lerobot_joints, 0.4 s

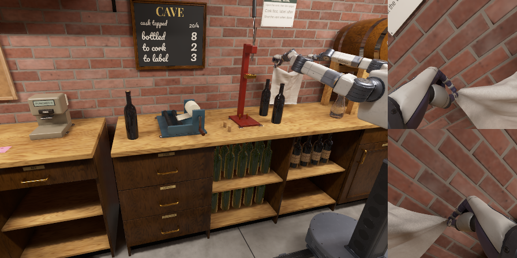R joints 101 16 -88 46 47 -41 49, 874 -133 1286, 58 1 -81, 81 1 58, 0, tips 14 42 126, 16 54 126, 7 45 62, -10 43 56, -22 42 51. L joints 107 19 -102 50 55 -37 55, 870 165 1287, 58 0 -81, -81 -1 -58, 0, tips 15 -39 123, 17 -53 124, 7 -45 63, -10 -43 56, -22 -42 51. Torso joints 759. Base. Camera -735 1271 1480, 89 -23 -39, -24 -97 1
{"right_j1.pos": 100.9, "right_j2.pos": 15.7, "right_j3.pos": -87.8, "right_j4.pos": 46.4, "right_j5.pos": 47.3, "right_j6.pos": -41.4, "right_j7.pos": 48.8, "right_grip.pos": 0, "right_thumb_x.pos": 14.3, "right_thumb_y.pos": 42.0, "right_thumb_z.pos": 125.6, "right_index_x.pos": 16.4, "right_index_y.pos": 54.1, "right_index_z.pos": 126.3, "right_middle_x.pos": 6.5, "right_middle_y.pos": 45.2, "right_middle_z.pos": 62.5, "right_ring_x.pos": -10.0, "right_ring_y.pos": 42.9, "right_ring_z.pos": 55.8, "right_little_x.pos": -21.9, "right_little_y.pos": 41.7, "right_little_z.pos": 50.7, "left_j1.pos": 106.9, "left_j2.pos": 19.4, "left_j3.pos": -102.3, "left_j4.pos": 49.9, "left_j5.pos": 54.5, "left_j6.pos": -37.4, "left_j7.pos": 55.2, "left_grip.pos": 0, "left_thumb_x.pos": 15.4, "left_thumb_y.pos": -38.7, "left_thumb_z.pos": 123.1, "left_index_x.pos": 16.9, "left_index_y.pos": -52.8, "left_index_z.pos": 123.9, "left_middle_x.pos": 6.7, "left_middle_y.pos": -44.8, "left_middle_z.pos": 63.3, "left_ring_x.pos": -10.0, "left_ring_y.pos": -42.6, "left_ring_z.pos": 55.8, "left_little_x.pos": -21.9, "left_little_y.pos": -42.0, "left_little_z.pos": 50.8, "t1.pos": 758.9, "forward.pos": 0.0, "left.pos": 0.0, "turn_left.pos": 0.0}

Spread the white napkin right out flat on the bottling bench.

{"right_j1.pos": 100.5, "right_j2.pos": 14.4, "right_j3.pos": -87.5, "right_j4.pos": 43.6, "right_j5.pos": 47.4, "right_j6.pos": -39.8, "right_j7.pos": 47.7, "right_grip.pos": 0, "right_thumb_x.pos": 16.7, "right_thumb_y.pos": 58.1, "right_thumb_z.pos": 120.3, "right_index_x.pos": 19.1, "right_index_y.pos": 37.2, "right_index_z.pos": 120.2, "right_middle_x.pos": 6.5, "right_middle_y.pos": 45.0, "right_middle_z.pos": 63.1, "right_ring_x.pos": -10.1, "right_ring_y.pos": 43.1, "right_ring_z.pos": 55.7, "right_little_x.pos": -21.5, "right_little_y.pos": 41.8, "right_little_z.pos": 50.7, "left_j1.pos": 106.1, "left_j2.pos": 18.2, "left_j3.pos": -102.0, "left_j4.pos": 47.3, "left_j5.pos": 54.6, "left_j6.pos": -36.0, "left_j7.pos": 54.3, "left_grip.pos": 0, "left_thumb_x.pos": 16.1, "left_thumb_y.pos": -45.0, "left_thumb_z.pos": 121.0, "left_index_x.pos": 17.6, "left_index_y.pos": -48.2, "left_index_z.pos": 122.0, "left_middle_x.pos": 6.7, "left_middle_y.pos": -44.2, "left_middle_z.pos": 63.5, "left_ring_x.pos": -10.4, "left_ring_y.pos": -42.7, "left_ring_z.pos": 55.7, "left_little_x.pos": -21.5, "left_little_y.pos": -41.9, "left_little_z.pos": 51.0, "t1.pos": 758.9, "forward.pos": 0.0, "left.pos": 0.0, "turn_left.pos": 0.0}
